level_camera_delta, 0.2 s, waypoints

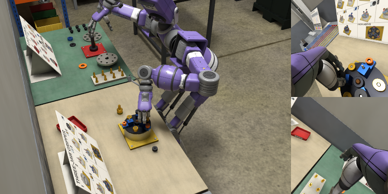R -267 880 1647, 0 100 0, -90 0 -43, 96, tips 15 -12 123, 21 106 124, 4 106 125, -13 107 122. L -38 1084 1151, -1 100 0, 4 0 100, 17, tips 16 -31 123, 24 -63 125, 5 -63 124, -10 -42 56. Base. Camera 1211, -1 64 77, 100 2 0

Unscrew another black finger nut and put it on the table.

R501499500500500500500 L501500500500498499486t501479493i497514495m501510496r500499500 B500500500
